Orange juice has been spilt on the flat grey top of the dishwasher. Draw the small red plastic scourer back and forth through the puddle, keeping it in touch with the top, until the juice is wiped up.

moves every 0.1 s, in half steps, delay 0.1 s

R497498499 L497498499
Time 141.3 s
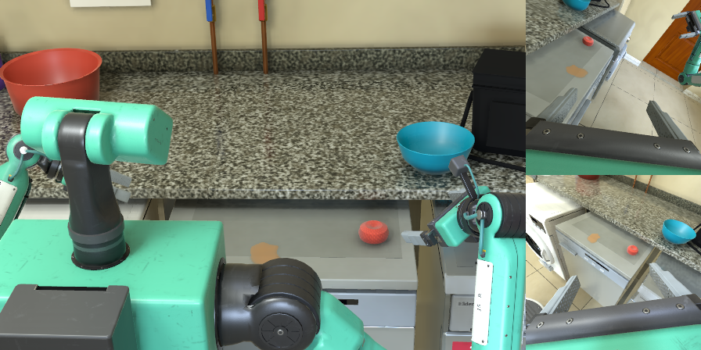C529 R563704579461547579576468557110e570759494 L420714633589546502515476404110e333754578

R496504510498502501500
R494512531496506500500
R492520553492510501500
R490528569488512503500
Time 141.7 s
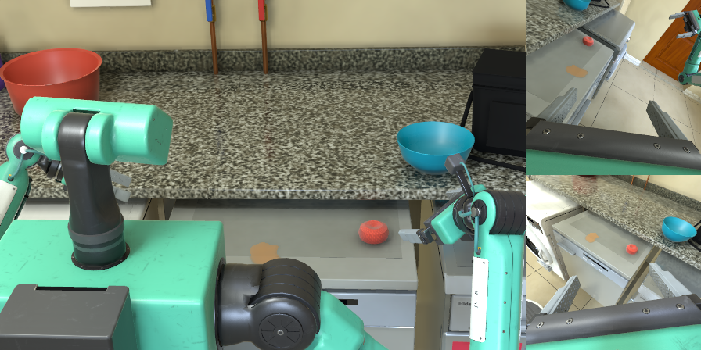C529 R562706584463549579578470555110e570758494 L420714633589546502515476404110e333754578

R490536583486514502500
R488542590486516502500
R487544592486516502500 L498498496
R488544594486516504500e524470546
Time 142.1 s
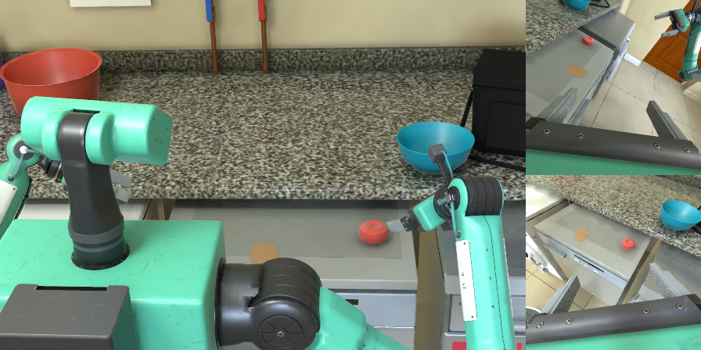C529 R560715603470557576584477550110e575753498 L420714633589546502515476404110e333754578

R488544594486518504500e519472555
R487546592486518502500e514474564
R488546590486518502500e506478571
R489548592484518504500e495488580
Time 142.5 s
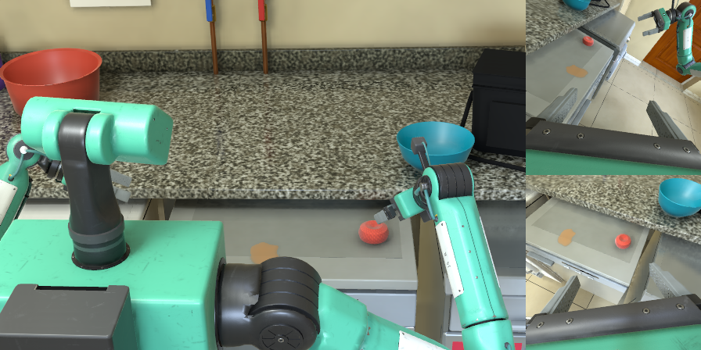C529 R558725624478565572590485541110e580746509 L420714633589546502515476404110e333754578

R488550590484516504500e482498586
R488552590486516502500e471506591
R488552590486516502500
R487552588486518502500
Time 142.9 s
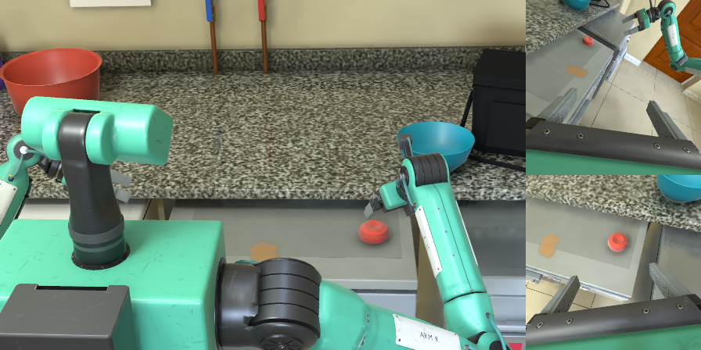C529 R556737643484573566594492532110e577745527 L420714633589546502515476404110e333754578

R487556586486518504500
R488560583486516504500
R489560576486516502500
R491556565487514501500
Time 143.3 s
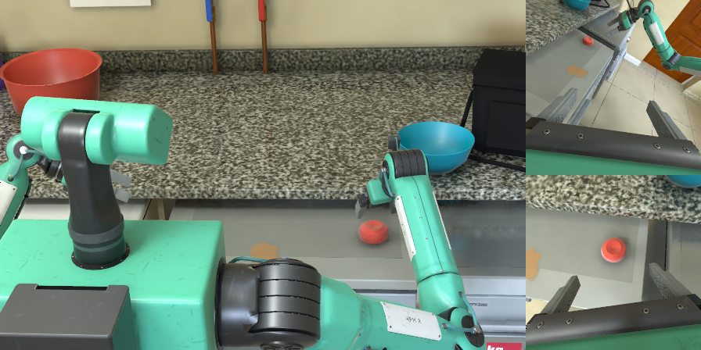C529 R553750662489580559598497521110e568746544 L420714633589546502515476404110e333754578

R493548549490512502500
R494538533494510501500
R496522517496506502500e475504524
R498508505498502501500
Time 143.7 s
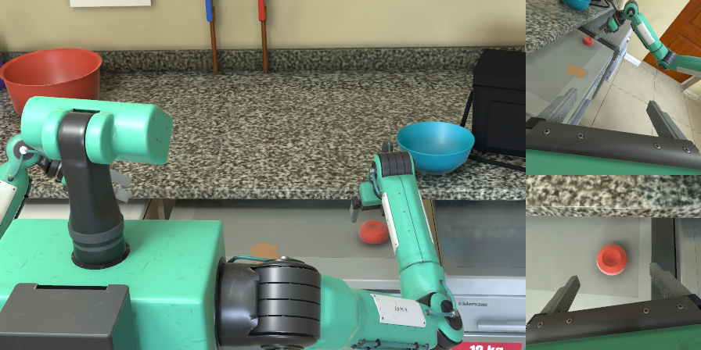C529 R552760672493584553599500513110e561746555 L420714633589546502515476404110e333754578

hold
hold
hold
hold
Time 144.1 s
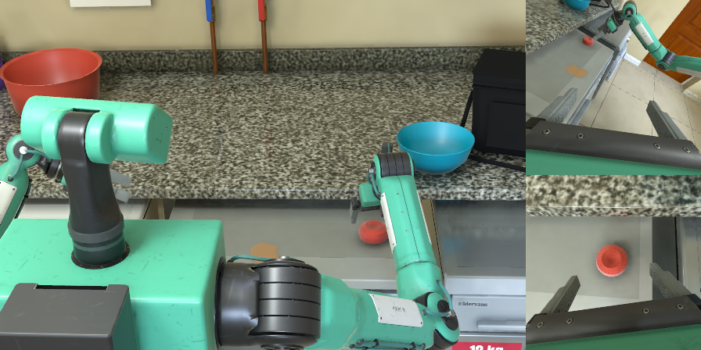C529 R552761672493585553599500513110e559746556 L420714633589546502515476404110e333754578

R498496496
hold
R498496496
hold
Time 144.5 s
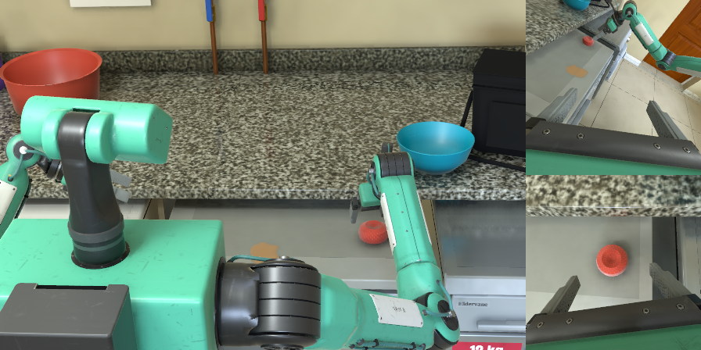C529 R552760672493584553599500513110e559746556 L420714633589546502515476404110e333754578

hold
R495512509500500500494
R491526519500500500484
R489538526
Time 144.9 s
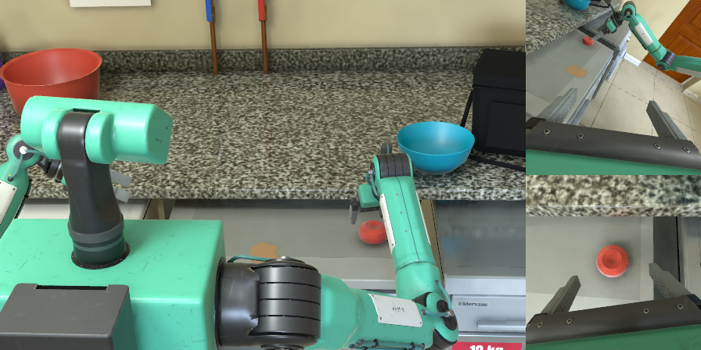C529 R551763674493585553599500513098e559746556 L420714633589546502515476404110e333754578

R491542530502500499494
R492540527
R494534522500500500496
R495526515500500500500
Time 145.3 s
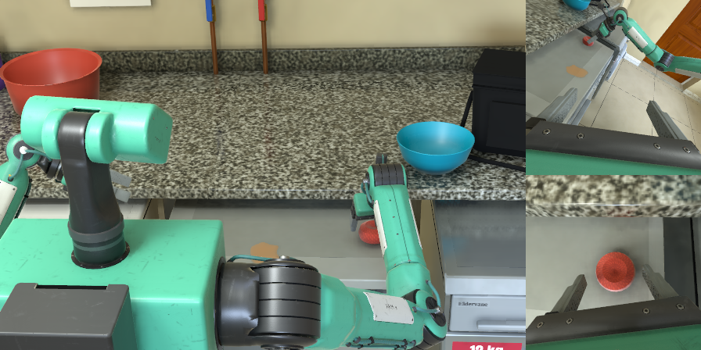C529 R549772680493584553599500513084e554747560 L420714633589546502515476404110e333754578

R498516510
R500506504
R498500501
hold
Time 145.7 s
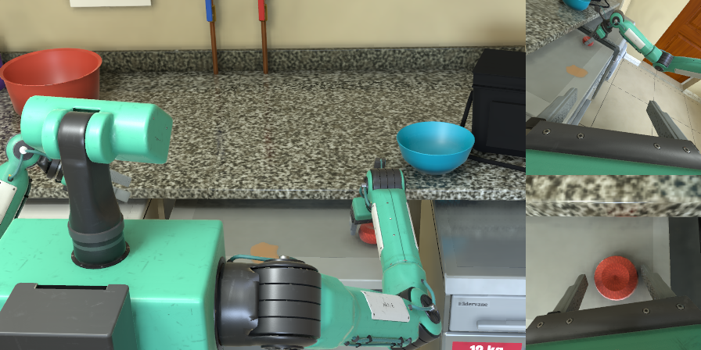C529 R549775682493584553599500513084e552747562 L420714633589546502515476404110e333754578

R498498496500500500460
R499496498500500500460
R499496498500500500460
R499498498500500500490
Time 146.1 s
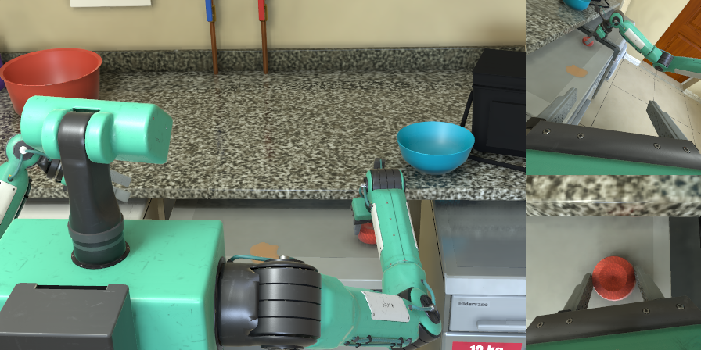C529 R549775682493584553599500513064e552747562 L420714633589546502515476404110e333754578

R499498498500500500490
R499498498500500500490
hold
hold
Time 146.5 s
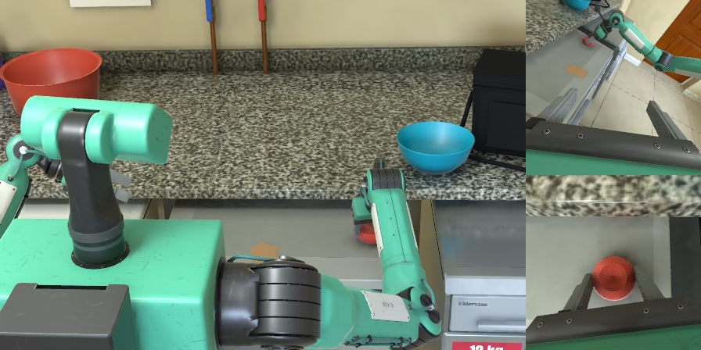C529 R549775682493585553599500513064e552747562 L420714633589546502515476404110e333754578

hold
hold
R483486486502498499500
R463478474502494499500
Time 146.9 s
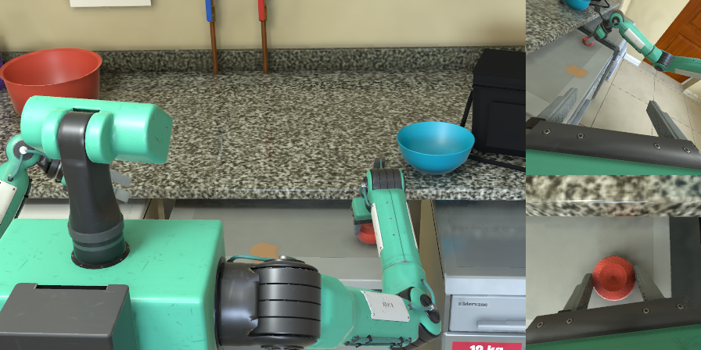C529 R549775682493585553599500513064e552747562 L420714633589546502515476404110e333754578

R437478464500490500500e494520485
R417484459498488501500e487526486
R408490457500486500500
R406494457500486500500
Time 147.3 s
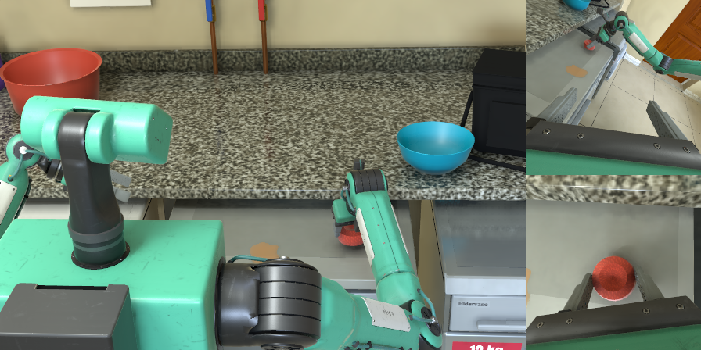C529 R534771674489584553598500520064e552751558 L420714633589546502515476404110e333754578

R406498457498486501500
R404502458498486501500
R405504460500486500500
R405506460500486500500e472526495
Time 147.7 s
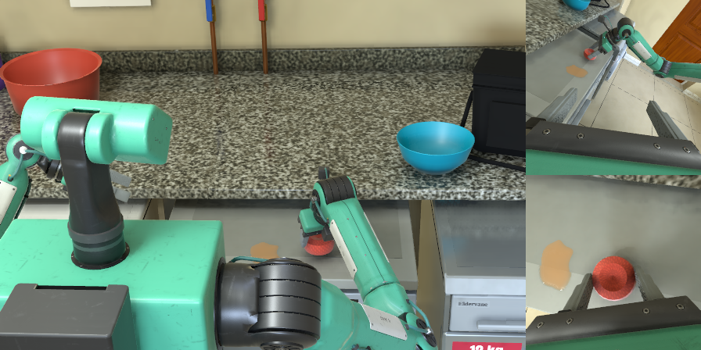C529 R514771665484584551595499530064e550756554 L420714633589546502515476404110e333754578

R415510464498488501500
R429512471501490502500
R450516480500492500500
R471516488500494500500
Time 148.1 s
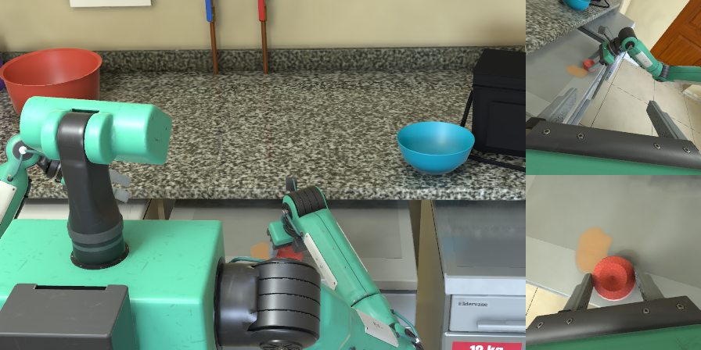C529 R498774659480584550593500538064e545761553 L420714633589546502515476404110e333754578

R487508495
hold
hold
hold
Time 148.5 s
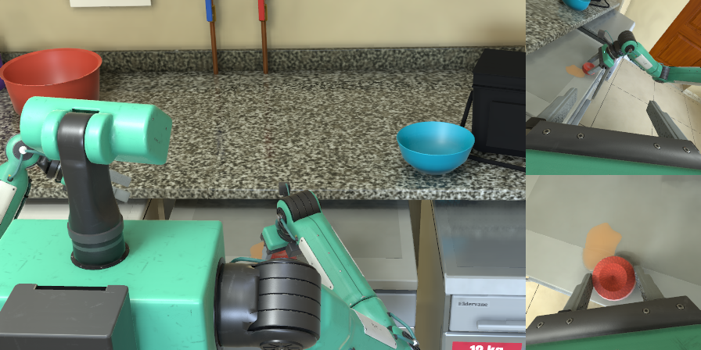C529 R495775658479584550592500539064e544762552 L420714633589546502515476404110e333754578

R493502499
R482502499
R464502502
R445502504500500500500
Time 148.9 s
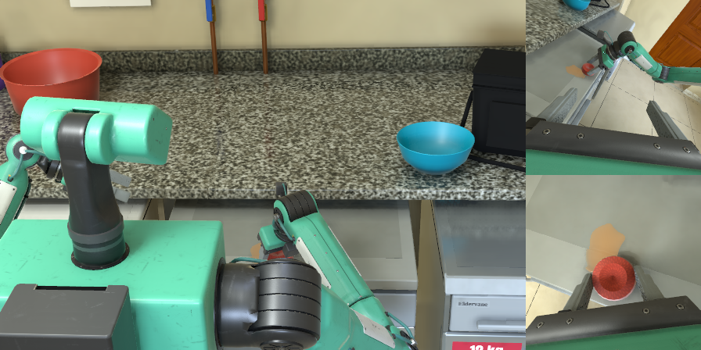C529 R493775658479584549592500540064e543762553 L420714633589546502515476404110e333754578

R431502507
R431502512
R440500512
R455500512
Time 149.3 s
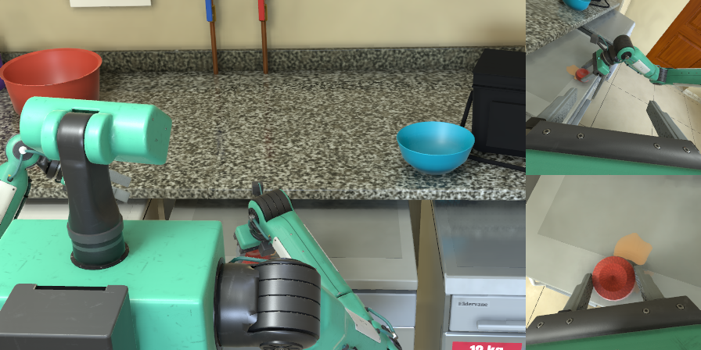C529 R479775660479585549592500540064e535763558 L420714633589546502515476404110e333754578

R481500510
R509502507
R537502506
R561500505
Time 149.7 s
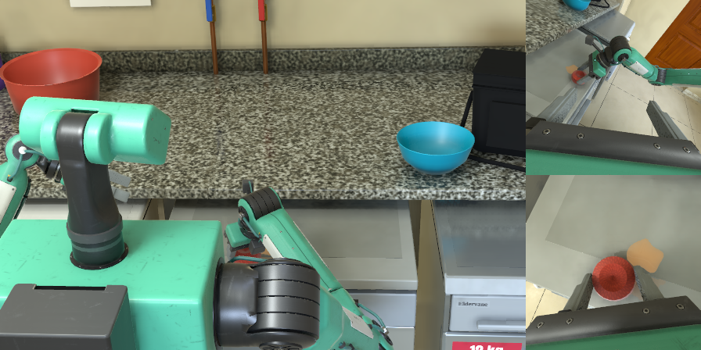C529 R476775662479584549592500540063e532762561 L420714633589546502515476404110e333754578

R573500504
R575500503
R564500503
R548500506
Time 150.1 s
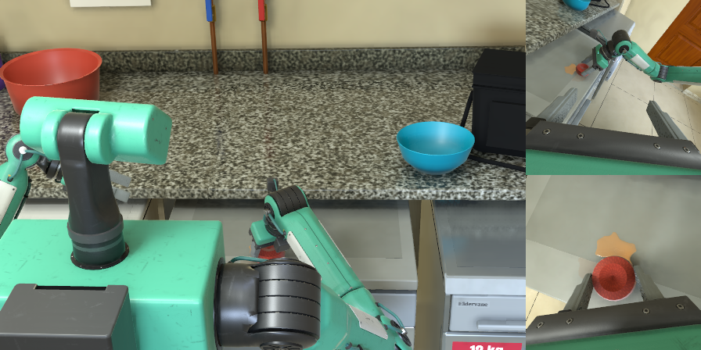C529 R490775663479584549592500540063e540760558 L420714633589546502515476404110e333754578

R523500508
R494500511
R466500512
R441500514
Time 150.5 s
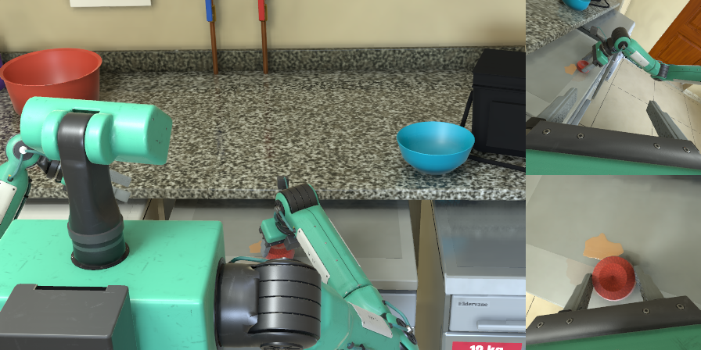C529 R493775665479585549592500540063e542759558 L420714633589546502515476404110e333754578

R428502515
R426502514
R436502514
R453502511
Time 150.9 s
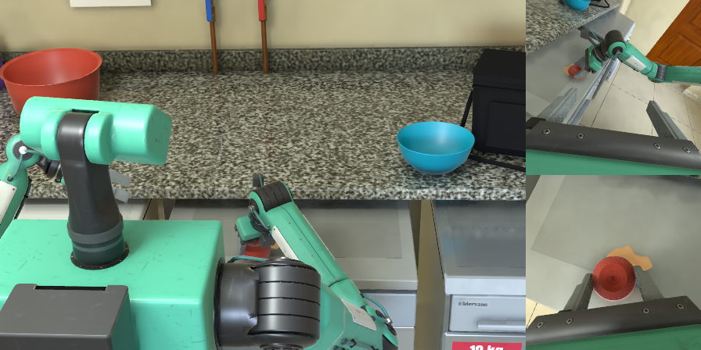C529 R479775669479585549592500540063e534759564 L420714633589546502515476404110e333754578

R481500510
R508500508
R537500506
R562500504
